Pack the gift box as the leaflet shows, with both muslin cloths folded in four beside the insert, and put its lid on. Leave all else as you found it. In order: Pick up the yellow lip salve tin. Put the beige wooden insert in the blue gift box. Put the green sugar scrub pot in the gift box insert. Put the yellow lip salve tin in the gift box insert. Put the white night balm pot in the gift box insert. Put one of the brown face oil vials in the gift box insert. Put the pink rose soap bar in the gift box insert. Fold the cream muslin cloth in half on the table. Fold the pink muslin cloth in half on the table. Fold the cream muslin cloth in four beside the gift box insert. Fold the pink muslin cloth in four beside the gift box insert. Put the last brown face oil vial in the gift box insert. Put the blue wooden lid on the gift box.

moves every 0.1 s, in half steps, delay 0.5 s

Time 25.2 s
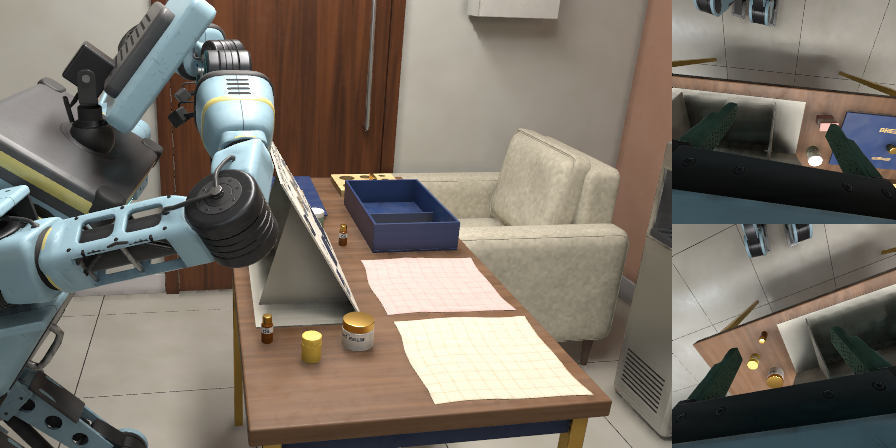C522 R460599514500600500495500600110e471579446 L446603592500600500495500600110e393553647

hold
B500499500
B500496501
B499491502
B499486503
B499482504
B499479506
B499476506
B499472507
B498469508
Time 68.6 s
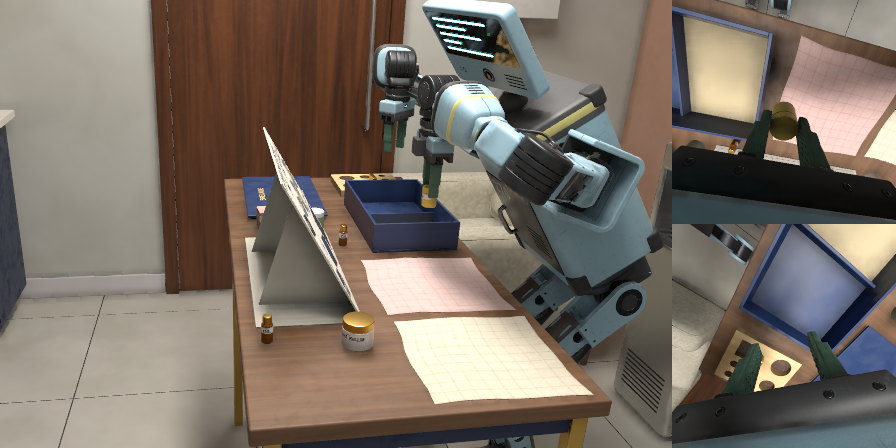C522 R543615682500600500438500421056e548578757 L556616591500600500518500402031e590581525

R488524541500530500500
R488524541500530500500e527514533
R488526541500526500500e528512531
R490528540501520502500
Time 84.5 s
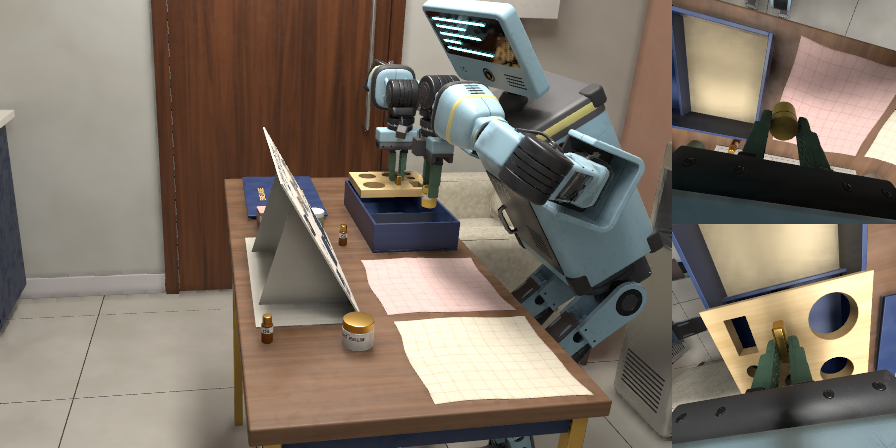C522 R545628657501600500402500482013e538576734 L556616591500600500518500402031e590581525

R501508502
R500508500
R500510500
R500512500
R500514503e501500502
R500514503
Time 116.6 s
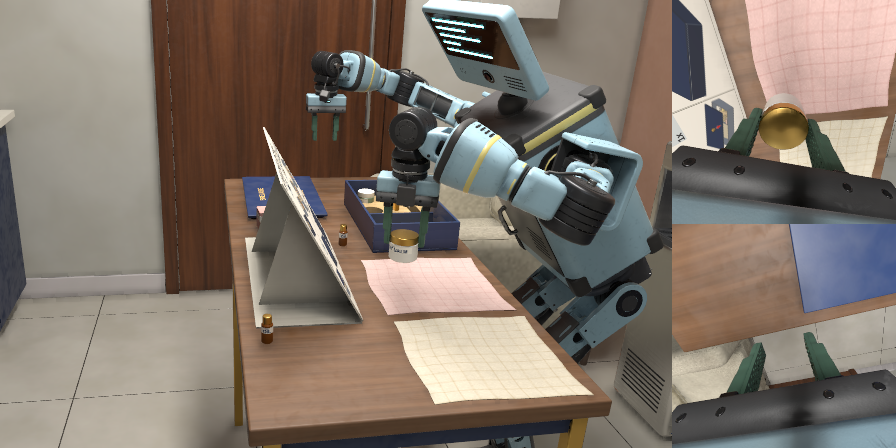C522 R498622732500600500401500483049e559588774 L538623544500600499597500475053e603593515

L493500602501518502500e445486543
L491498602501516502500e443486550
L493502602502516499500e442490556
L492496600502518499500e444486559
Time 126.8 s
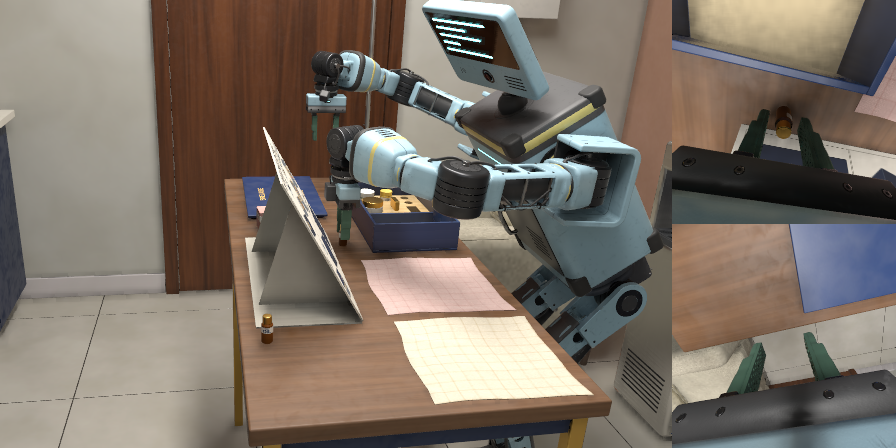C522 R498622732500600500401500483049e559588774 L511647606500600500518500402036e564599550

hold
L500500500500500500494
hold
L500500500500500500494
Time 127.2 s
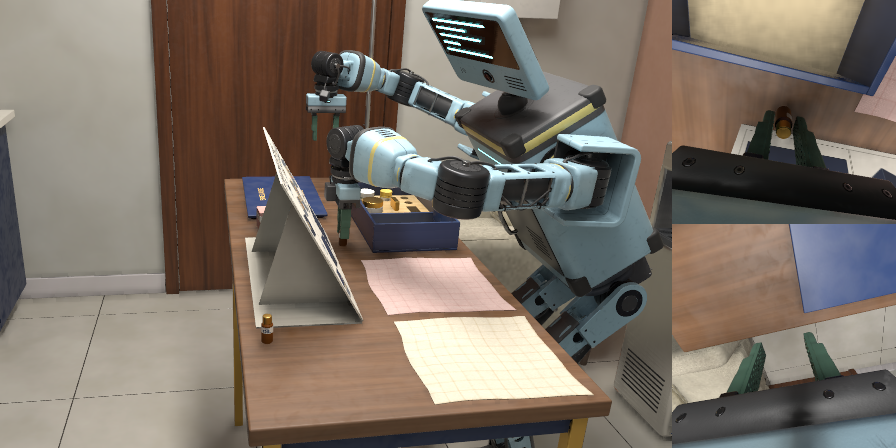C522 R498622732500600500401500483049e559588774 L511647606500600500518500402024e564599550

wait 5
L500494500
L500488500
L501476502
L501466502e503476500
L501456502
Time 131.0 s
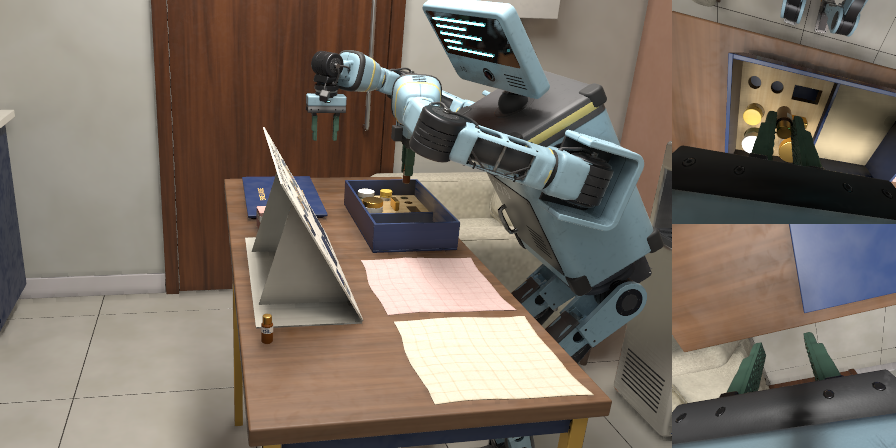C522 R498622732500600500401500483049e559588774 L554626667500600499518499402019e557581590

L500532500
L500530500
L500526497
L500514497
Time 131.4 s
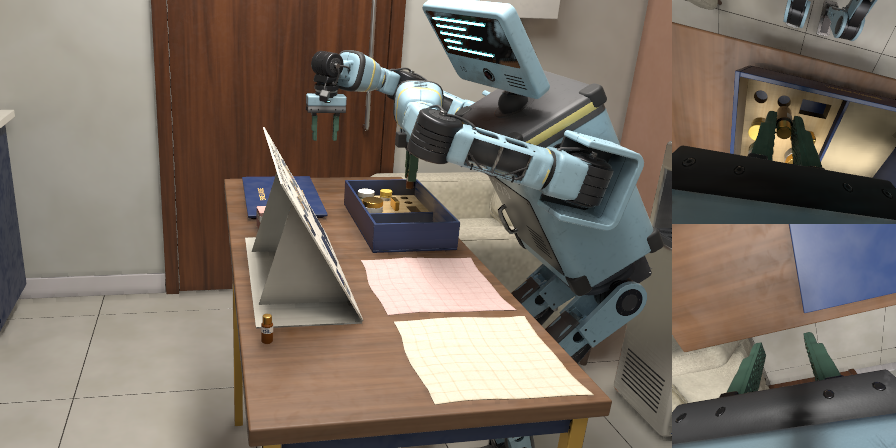C522 R498622732500600500401500483049e559588774 L555634669500600500518500402019e556584592

L500504500
hold
hold
L500502500
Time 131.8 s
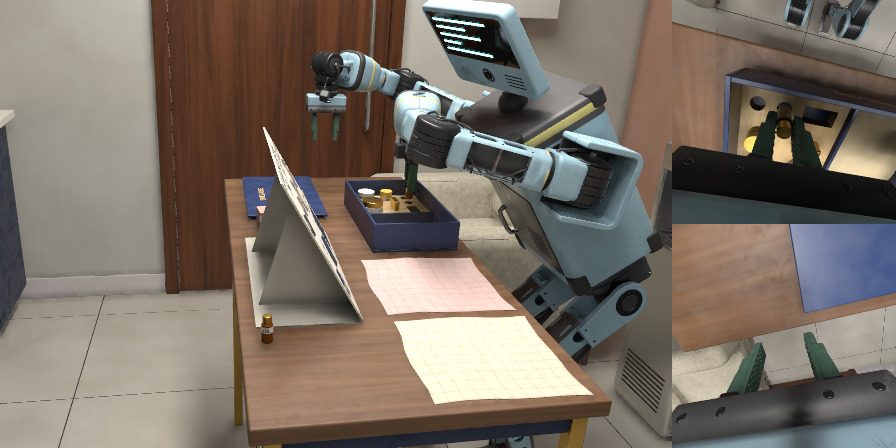C522 R498622732500600500401500483049e559588774 L555639669500600500518500402019e555587592

L501502502
hold
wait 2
L500504500
L500506500
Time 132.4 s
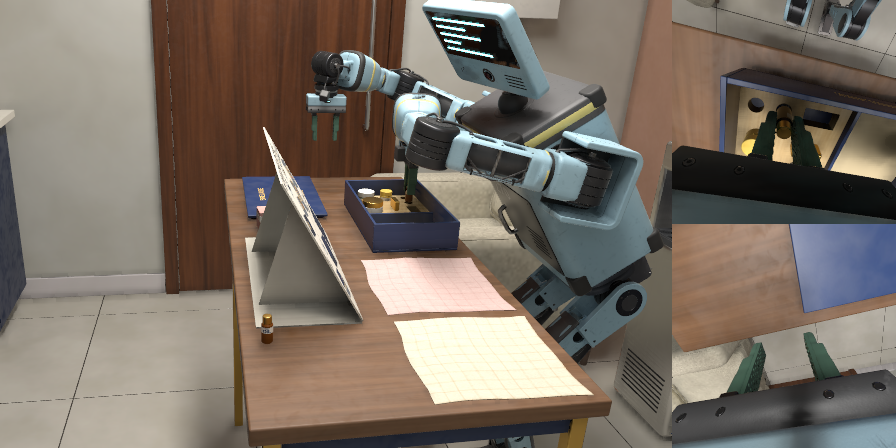C522 R498622732500600500401500483049e559588774 L555640669500600500518500402019e555587592

L500508500
L500506500
L500506500
L501506502
hold
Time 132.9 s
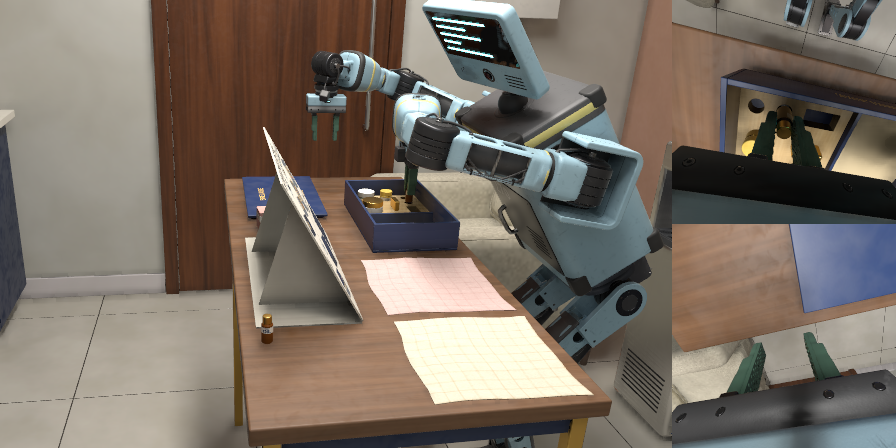C522 R498622732500600500401500483049e559588774 L556641669500600500518500402019e555588592

hold
L500500500
hold
hold
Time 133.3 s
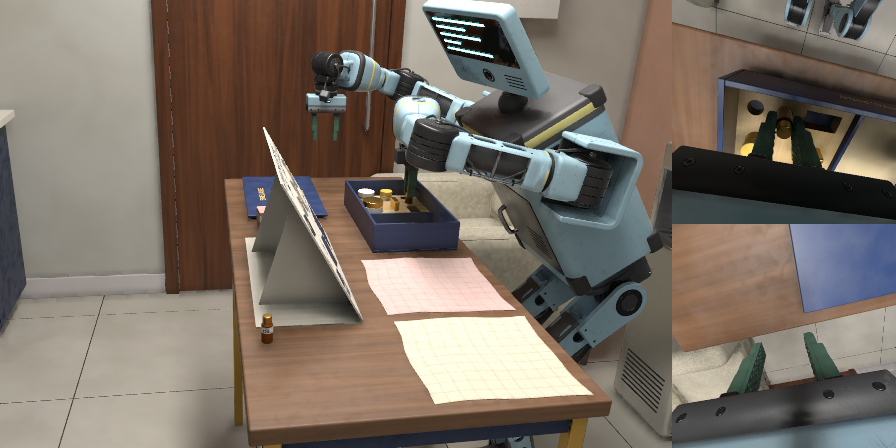C522 R498622732500600500401500483049e559588774 L556642669500600500518500402019e555589592

L500506500
L500512500
L500516500
L500514500
L500512500
L500510500
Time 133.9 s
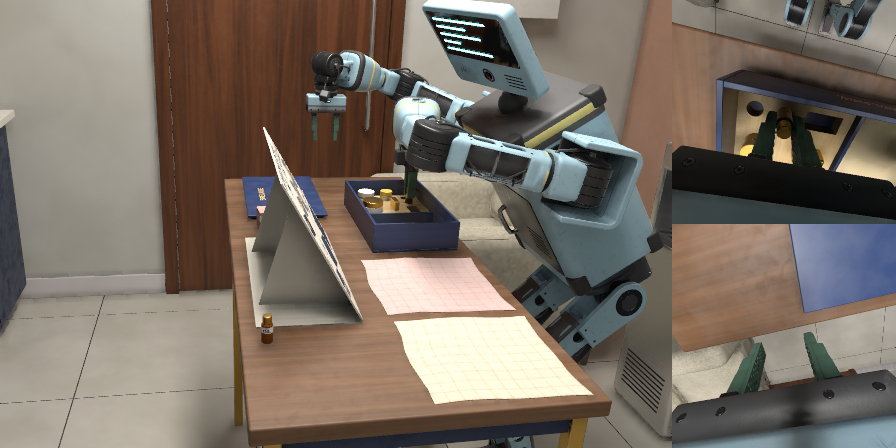C522 R498622732500600500401500483049e559588774 L556643669500600500518500402019e555589592

hold
hold
L501504502500500500515
L501502502500500500509
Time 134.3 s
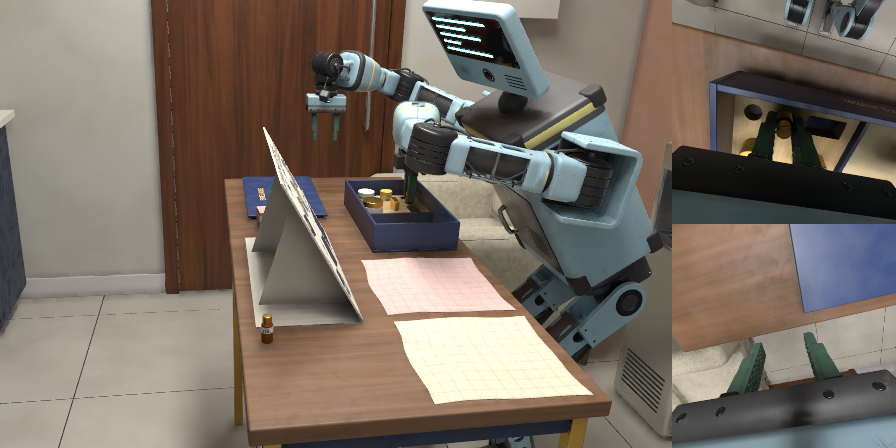C522 R498622732500600500401500483049e559588774 L556646669500600500518500402019e555591592

hold
hold
hold
hold
hold
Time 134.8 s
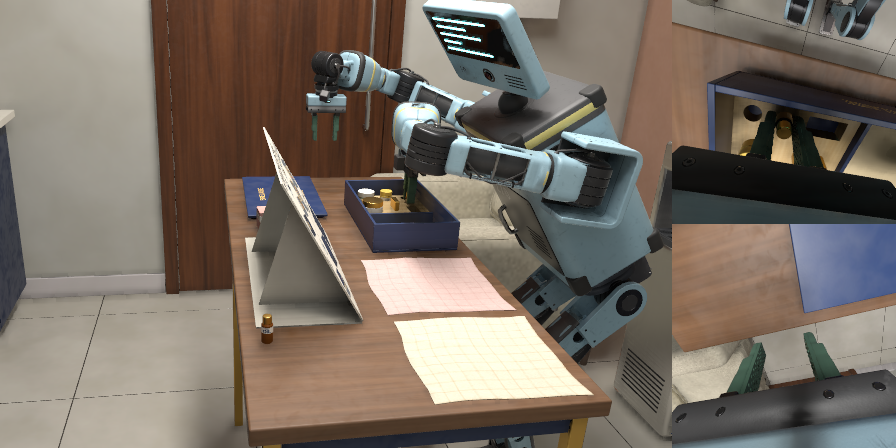C522 R498622732500600500401500483049e559588774 L556646669500600500518500402030e555591592

R499502488499498498500 L499490498
R497502475496498498500 L499480498
R494502465494498499500 L499472498
R495504459493498498500 L499464498
R494504455493498498500 L500458497
R491502454492498499500 L502456496
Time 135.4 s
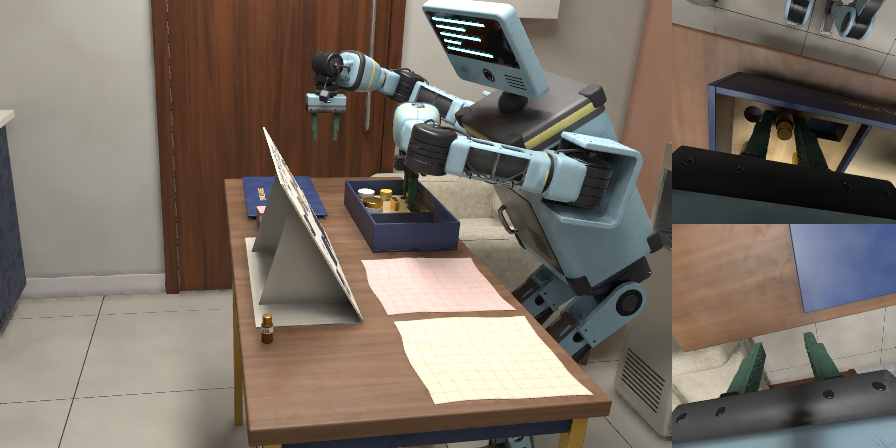C522 R498622732500600500401500483049e559588774 L556646669500600500518500402028e555590592

R494500455492498499500 L500450493
R494502455492498499500e487494482 L499444486
R493502453492498499500 L500450473
R492502456494498499503 L500460460
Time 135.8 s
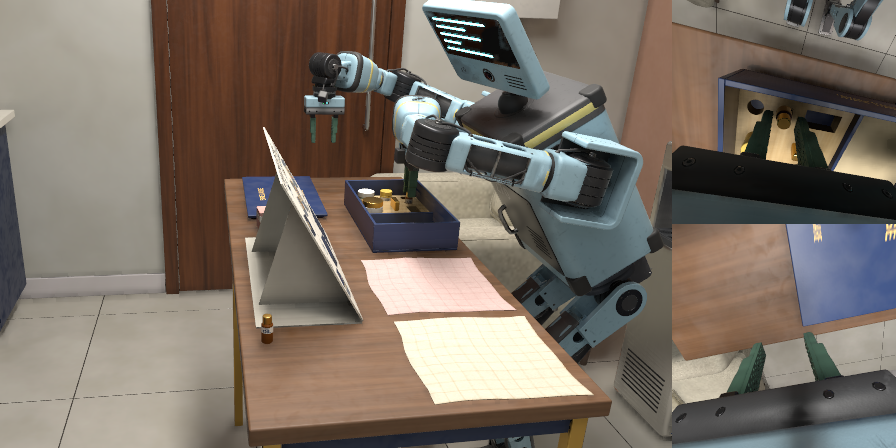C522 R497623724502600496402501481049e555588770 L555639669500600500518500402028e555587592

R493502453494496499500 L500474440e507484442
R493504453492496499496 L500486420
R494504455492498499500 L501494407
R493504458493498498500 L502498406
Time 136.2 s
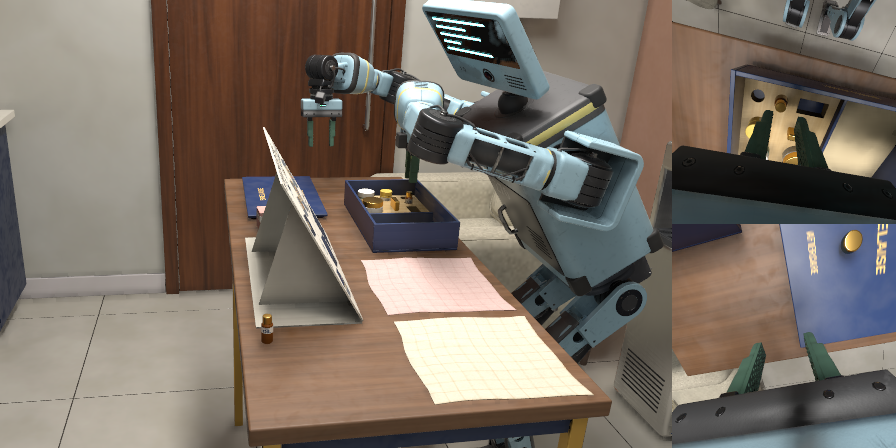C522 R495623713503599489402501479049e552587766 L556627665500600500518500402028e557582589

R493502458493498498500 L502498409
R494502455492498499500 L500498410
R494502455492498499500 L499498408e535506417
R494502455492498499500 L502498409
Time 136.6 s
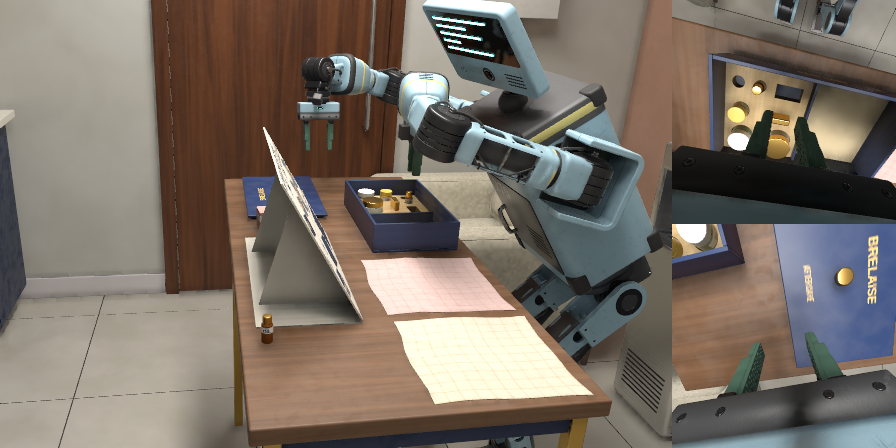C522 R493624703504599484403500477048e548587761 L556623649500600500518500402028e559580573

R494502455493498498500 L504498408
R494502455492498499500 L501496407e558492420
R492504456492498499500 L500498406e564488422
R493502458493496498503 L501496407e562504429
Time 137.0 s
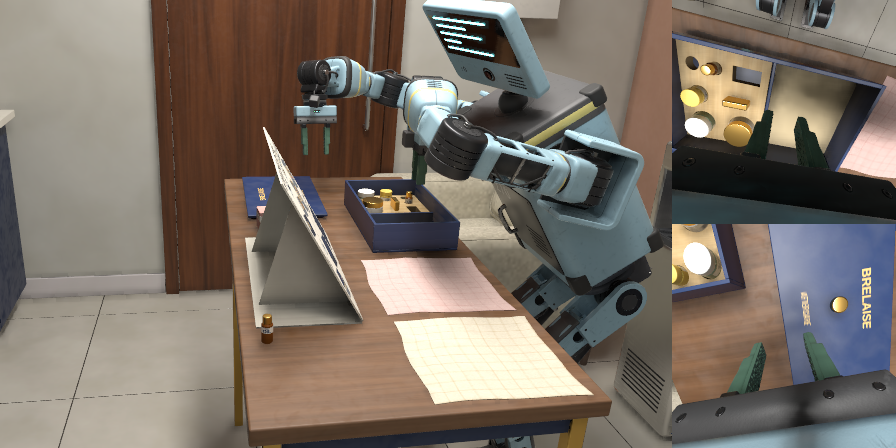C522 R492624695506598479403501476048e544587756 L556622632500600500518500402028e565583554

R492502456493496498500 L502498409e561516435
R492504456493498500500 L501498407
R493502460493498500495 L499496408
R495500469494498499500 L500496410
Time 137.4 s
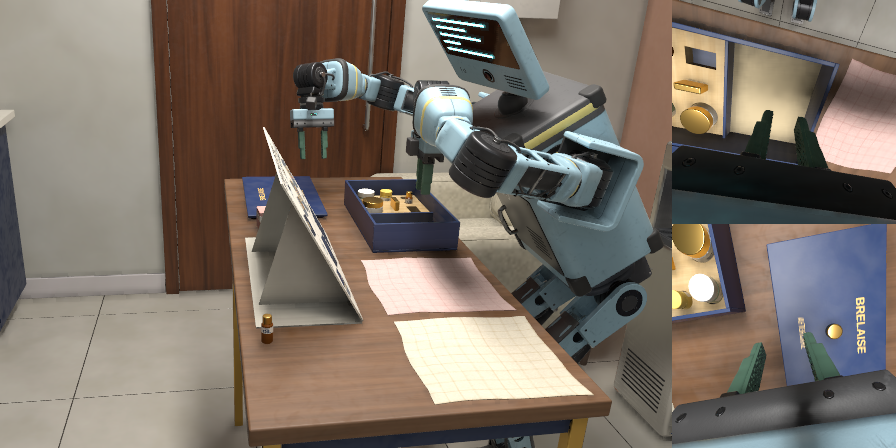C522 R491625685508596473403501474048e541588750 L556622611500600500518500402028e577583536

R495502484 L500498420
L500498436
R500500500 L500500463
hold
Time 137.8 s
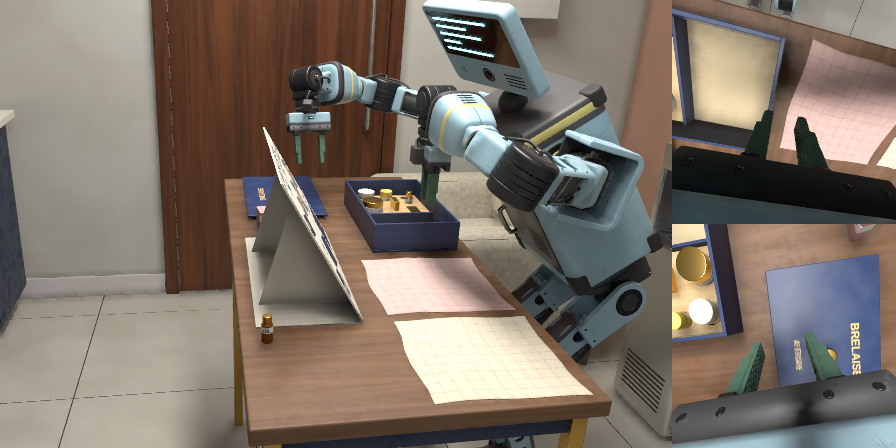C522 R489625675509595469404500472050e538589744 L556621591500600500517500402028e591587523

hold
hold
B501500500
B509502500
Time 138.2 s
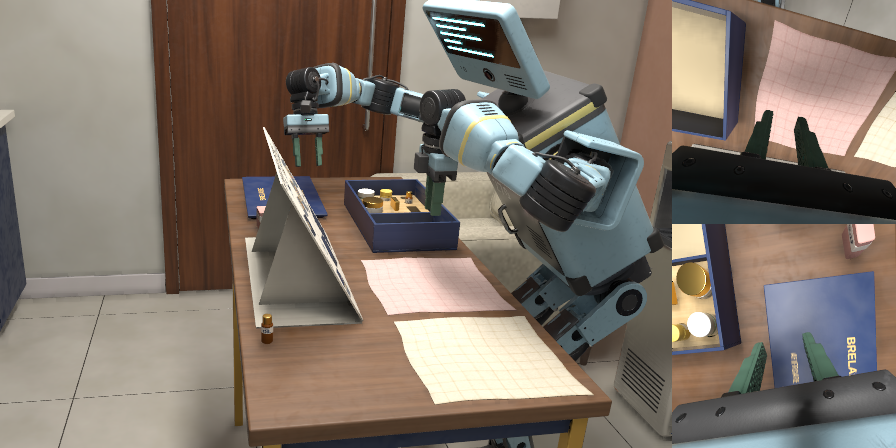C522 R488625672510594467404500471046e537589742 L557621575500600500518500402028e600591516

B524505499
B536508499
B540509499
B533507499
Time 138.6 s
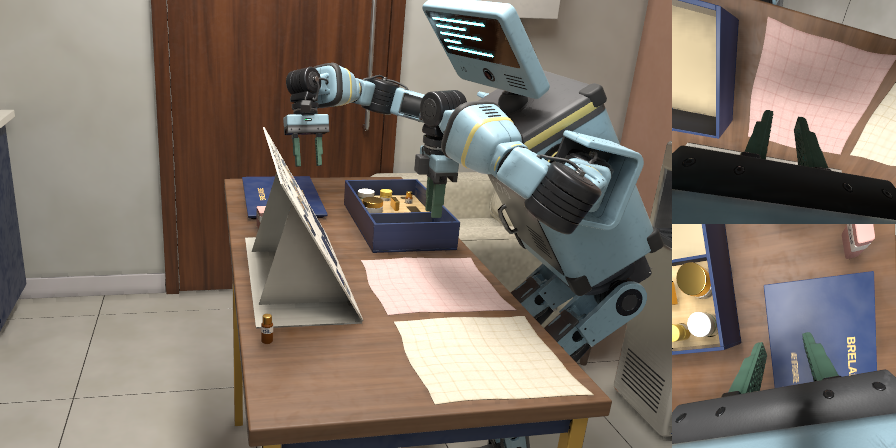C522 R488625672510594467404500471046e537589742 L556621575500600500518500402028e600591516

B518504499
hold
hold
hold
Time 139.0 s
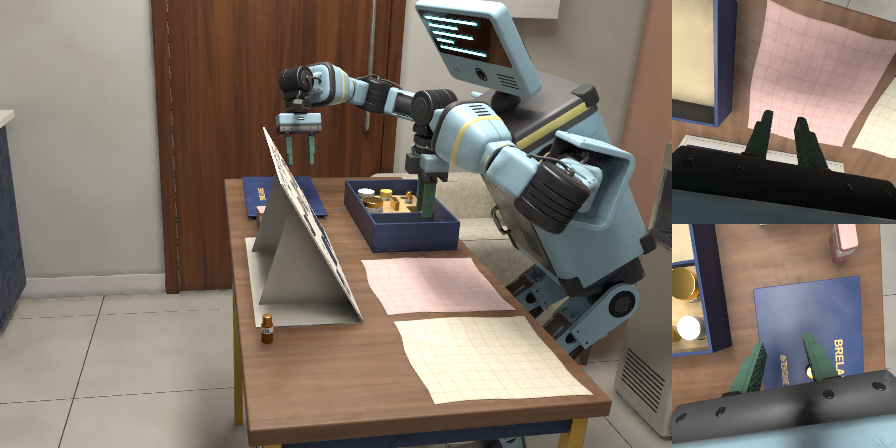C522 R475626667510594467404500472046e525589738 L543621570500600500517500402028e587591511

hold
hold
hold
hold
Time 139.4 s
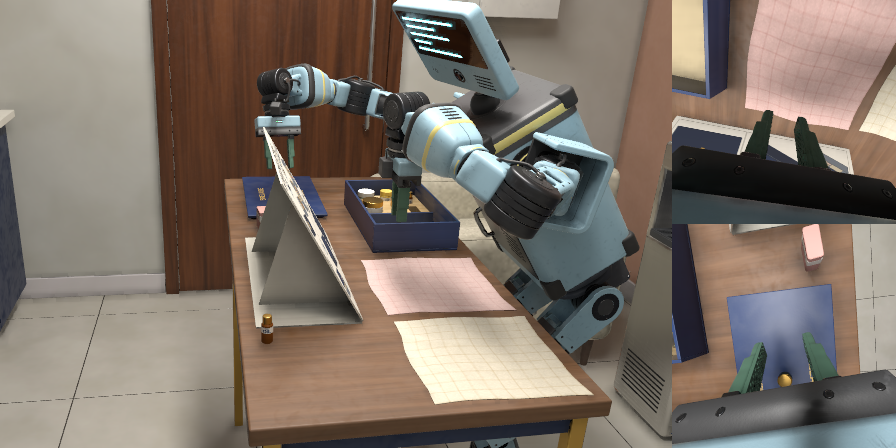C522 R472625666510594467404500472046e521589736 L540621568500600500517500401028e582591510

R496502488
R491506474
R487508462
R483506458
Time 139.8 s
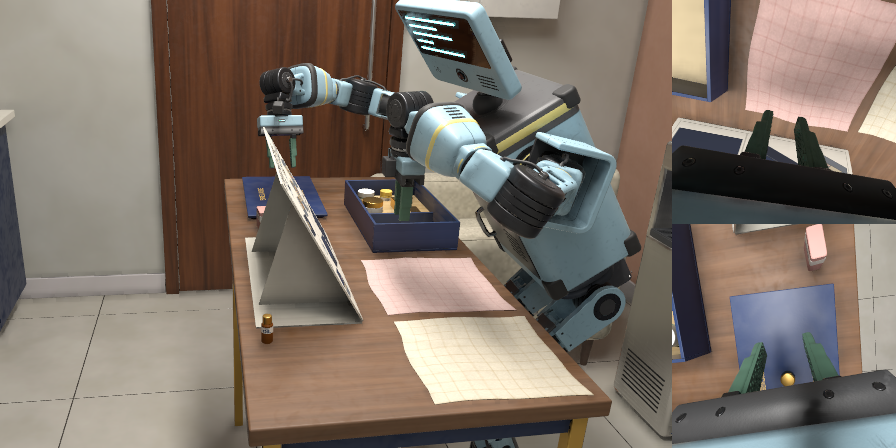C522 R472625666510594467404500472046e521589736 L539621568500600500517500401028e583591510

R482508456
R484508455
R484508455
R481508454
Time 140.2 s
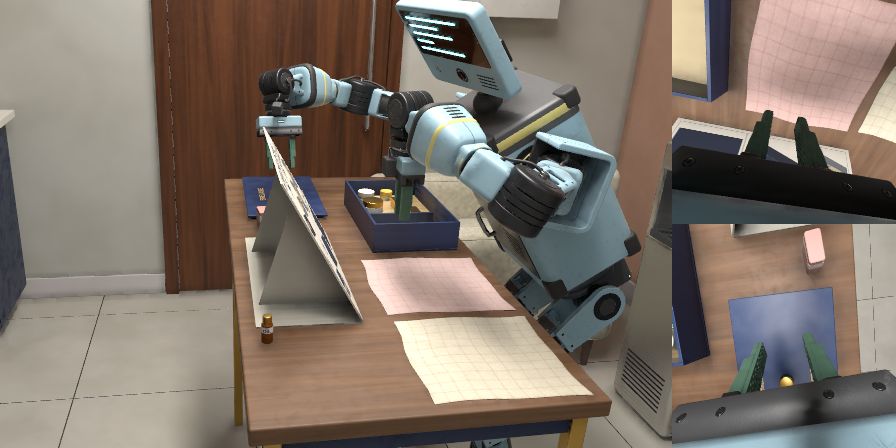C522 R470626661510594467404500472046e520590731 L539621568500600500517500401028e583591510

R481508454
R483508453
R484510455
R487512455
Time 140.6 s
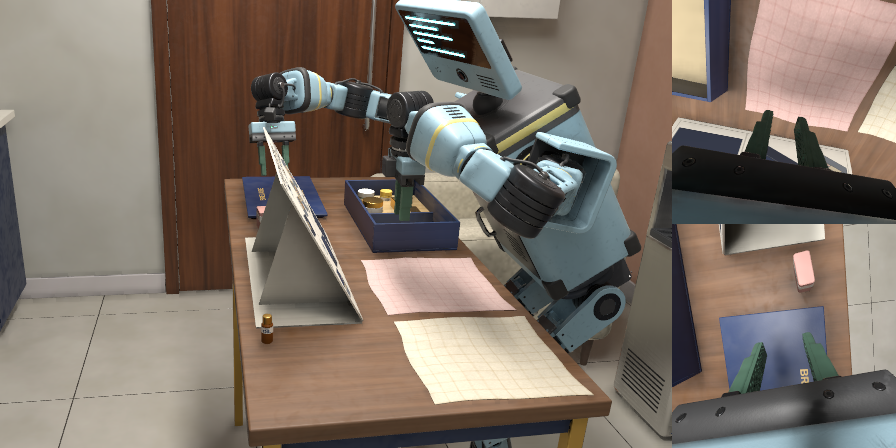C522 R467628653510594467404500472046e517590721 L539621568500600500517500401028e583591510

R491514462
R496514468
R501516472
R504518475
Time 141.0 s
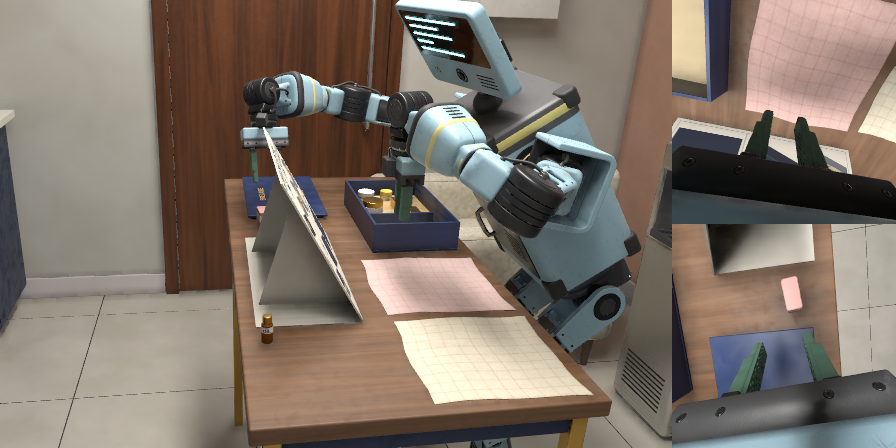C522 R463630641510594467404500472046e516591708 L539621568500600500517500401028e583591510

R503518478
R503514480
hold
R500502497
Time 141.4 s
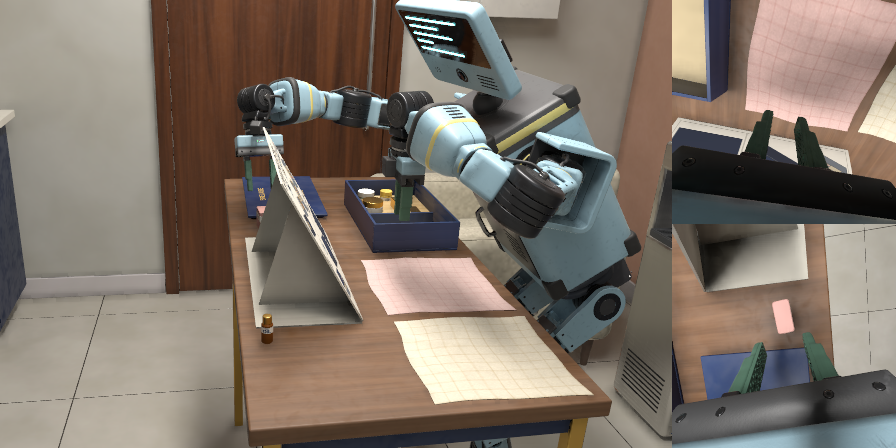C522 R461632635510594467404500472046e516592699 L539621568500600500517500401028e583591510

hold
hold
R500506497
R501514494
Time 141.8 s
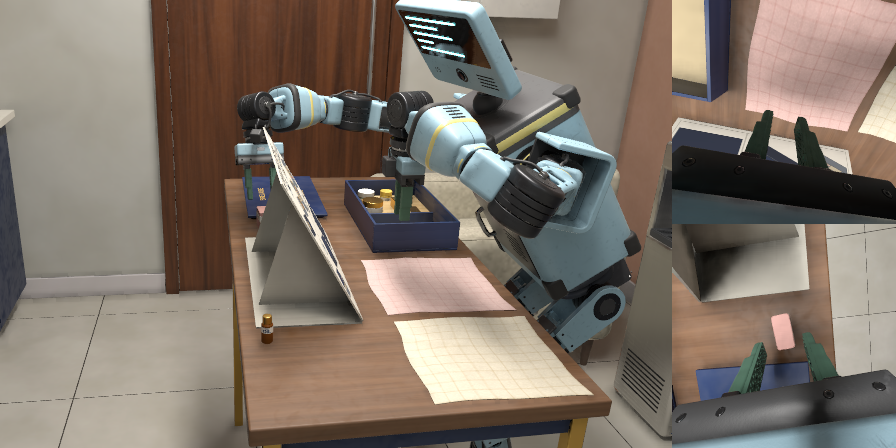C522 R462636630510594467404500472046e516594697 L539621568500600500517500401028e583591510

R504522492
R503526490
R503530490
R502528489
R503524490
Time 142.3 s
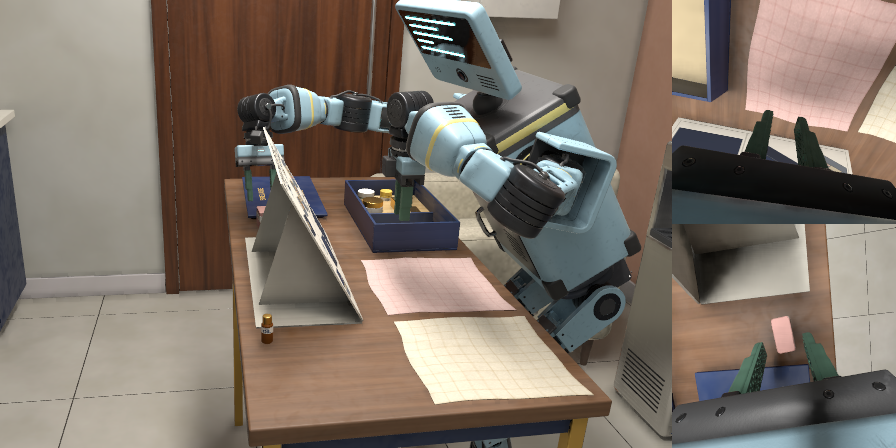C522 R462637630510594467404500472046e516594696 L539621568500600500517500401028e583591510

R502520493
R502512496
hold
hold
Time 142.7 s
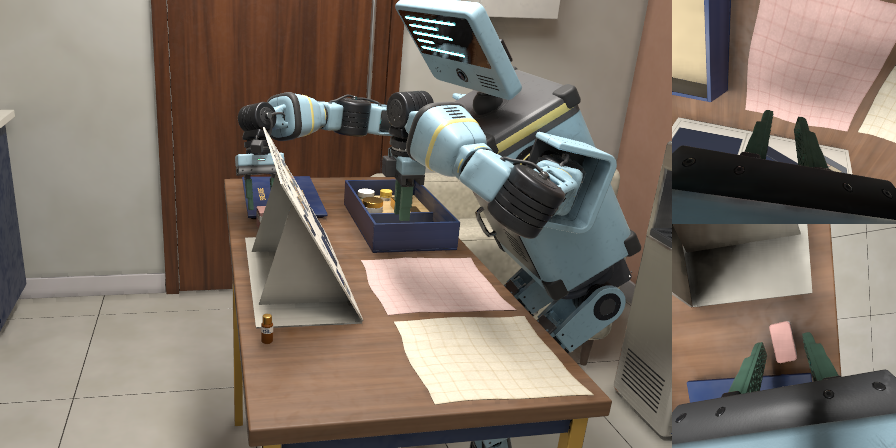C522 R463643628510594467404500472046e516598696 L539621568500600500517500401028e583591510

hold
R500500500500500500460
R500500500500500500460
R500500500500500500460
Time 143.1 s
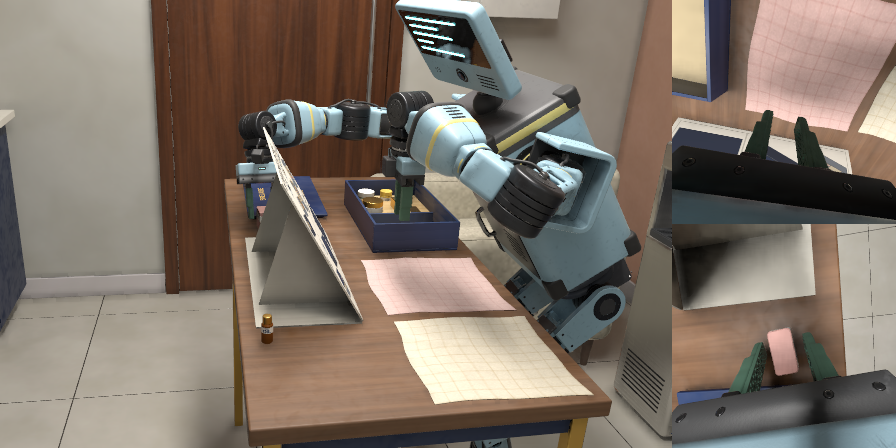C522 R463646626510594467404500472046e516599695 L539621568500600500517500401028e583591510

R500500500500500500471
hold
hold
hold
hold
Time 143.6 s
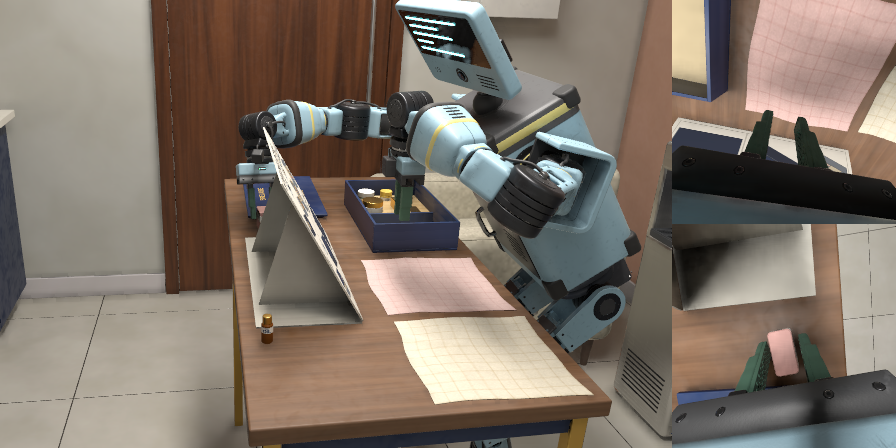C522 R463646626510594467404500472025e516599695 L539621568500600500517500401028e583591510

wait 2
R500494503
R499488506
R498478511
R499470516
R498462521
R497458527
R500460527
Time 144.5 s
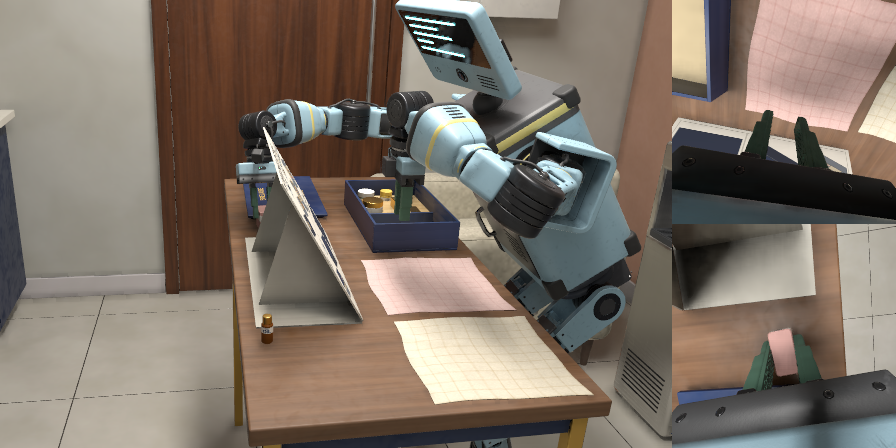C522 R463645627510594467404500472025e516598696 L539621568500600500517500401028e583591510

R507464527
R519466526500502500500
R533472525
R552478523500504500500e506480568
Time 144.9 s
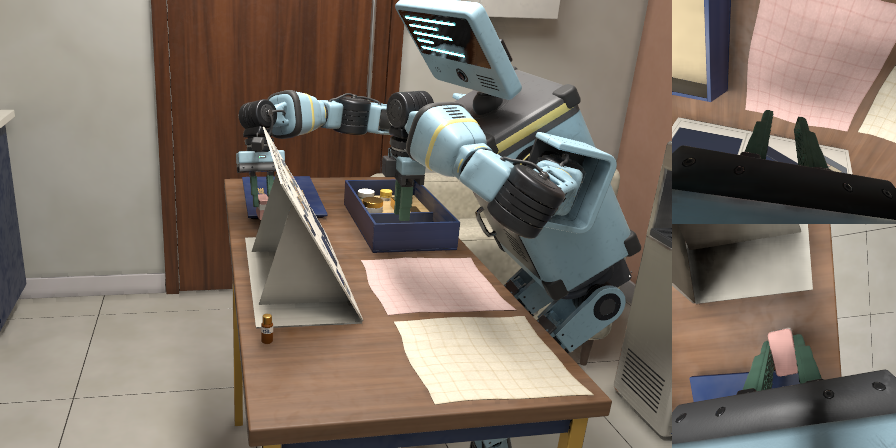C522 R463636632510594467404500472025e516595699 L539621568500600500517500401028e583591510

R567484520
R575488521499504498500
R573486521499504498500
R574488520500504497500
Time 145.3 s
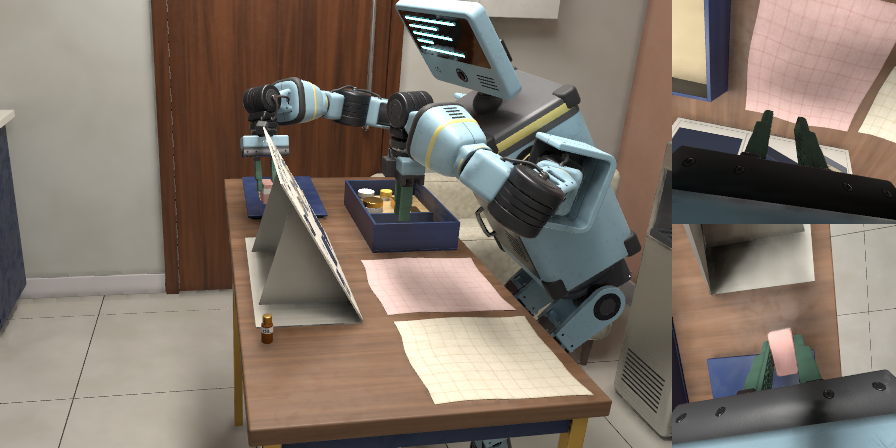C522 R468630637509594467404500473025e516591709 L539621568500600500517500401028e583591510

R575488517502504499500
R575488517500504500500
R574488520499504498500
R574490520500504497500
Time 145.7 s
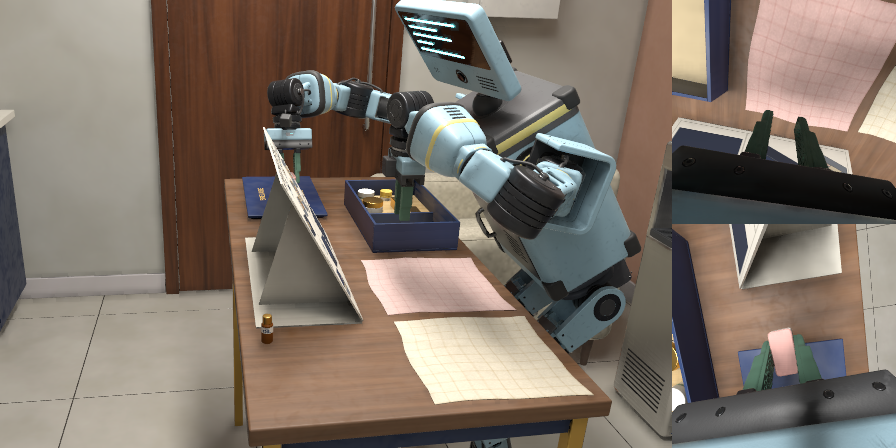C522 R482627641508594467403499476025e518588724 L539621568500600500517500401028e583591510

R570490518502504499500e517484537
R564490515
R554490512499502498500
R532496506
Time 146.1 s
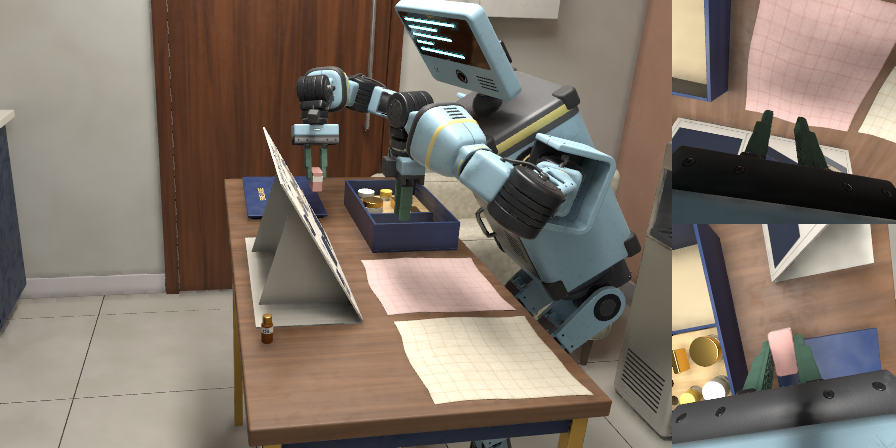C522 R498625645507594466402499479025e521587735 L539621568500600500517500401028e583591510

R510496503
hold
hold
B499500500
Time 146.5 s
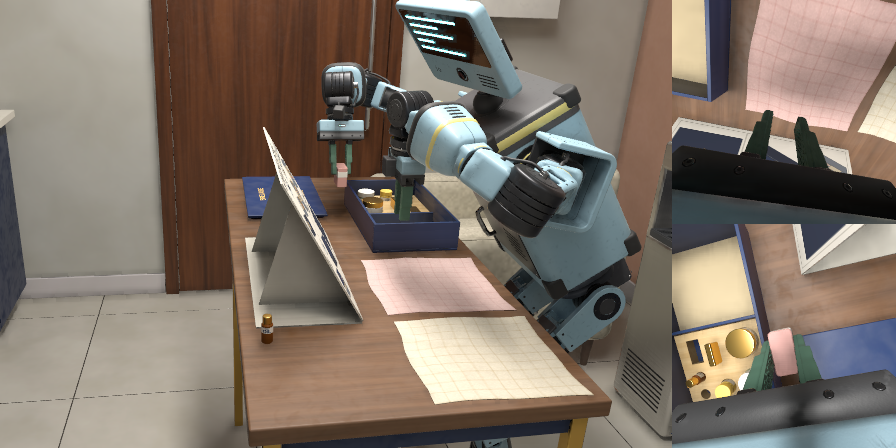C522 R513623649506594466402500482025e525584742 L539621568500600500517500401028e583590510

B490500500
B475500500
B462500500
B457500500
B462500500
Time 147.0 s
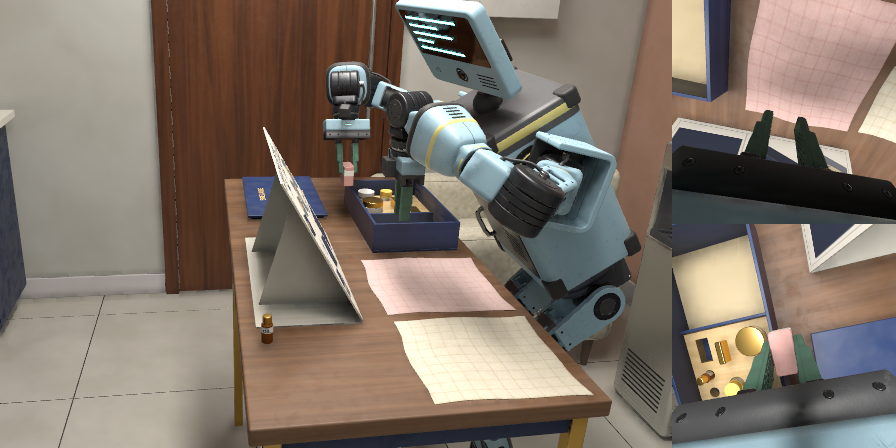C522 R513622649507594466402500482025e525584742 L539621568500600500517500401028e583590510

B476500500
hold
hold
hold
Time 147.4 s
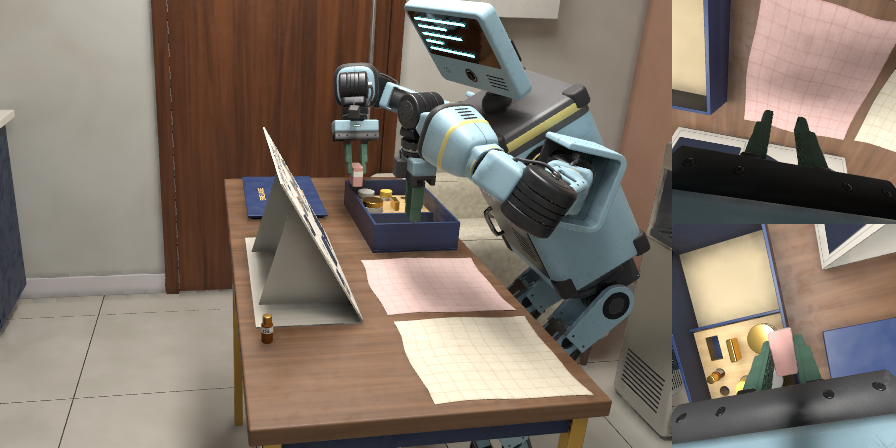C522 R528622652506594466402500482025e539584745 L554621571500600500517500401028e597590512

hold
hold
hold
hold
